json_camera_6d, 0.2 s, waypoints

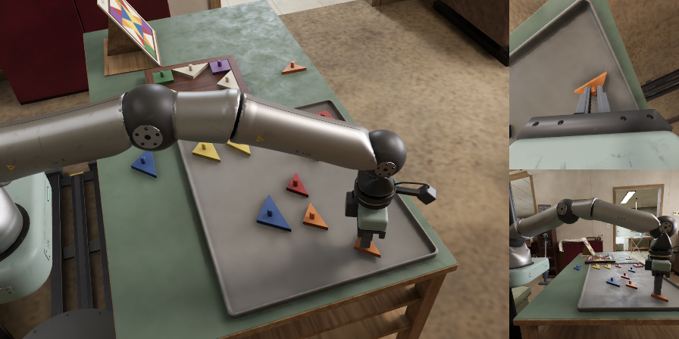R 213 132 928, 5 70 71, -13 71 -69, 11. Base. Camera 800, -5 -70 -71
{"arm": {"position": [0.213, 0.132, 0.928], "rotation": [0.990, 0.063, -0.126, -0.133, 0.708, -0.693], "gripper": 0.011}, "base": [0.000, 0.000, 0.000]}

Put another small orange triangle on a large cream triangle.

{"arm": {"position": [0.211, 0.118, 0.915], "rotation": [0.990, 0.063, -0.126, -0.133, 0.708, -0.693], "gripper": 0.000}, "base": [0.000, 0.000, 0.000]}
